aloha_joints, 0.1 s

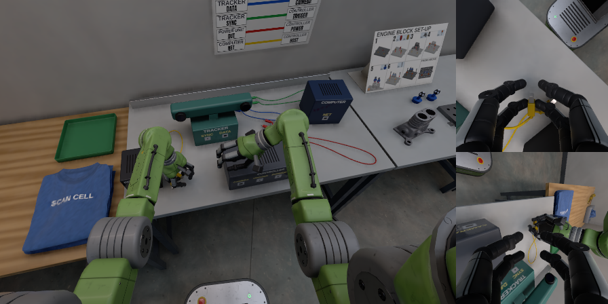R joints 3 -24 84 38 84 -117 -51, 499 -40 1048, 6 71 -71, -6 71 70, 27, tips 18 -21 146, 18 21 146, -18 21 146, -18 -21 146. L joints -4 -6 70 21 41 -101 -9, 534 121 903, 1 -17 -98, -73 68 -13, 18, tips 18 17 146, 18 -17 147, -18 -12 146, -18 12 145. Torso joints 835. Base. Head -6 55. Camera 105 -8 1671, 57 -6 -82, -11 -99 0
[-0.073, -0.104, 1.225, 0.365, 0.719, -1.762, -0.157, 0.14, 0.018, 0.017, 0.146, 0.018, -0.017, 0.147, -0.018, -0.012, 0.146, -0.018, 0.012, 0.145, 0.049, -0.417, 1.473, 0.668, 1.470, -2.034, -0.883, 0.21, 0.018, -0.021, 0.146, 0.018, 0.021, 0.146, -0.018, 0.021, 0.146, -0.018, -0.021, 0.146, 0.835, 0.000, 0.000, 0.000, -0.106, 0.958]

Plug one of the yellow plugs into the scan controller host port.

[-0.030, -0.076, 1.259, 0.280, 0.807, -1.747, 0.147, 0.15, 0.018, 0.017, 0.146, 0.018, -0.017, 0.147, -0.018, 0.001, 0.140, -0.018, -0.001, 0.139, 0.049, -0.417, 1.473, 0.668, 1.470, -2.034, -0.883, 0.21, 0.018, -0.021, 0.146, 0.018, 0.021, 0.146, -0.018, 0.021, 0.146, -0.018, -0.021, 0.146, 0.835, 0.000, 0.000, 0.000, -0.106, 0.957]
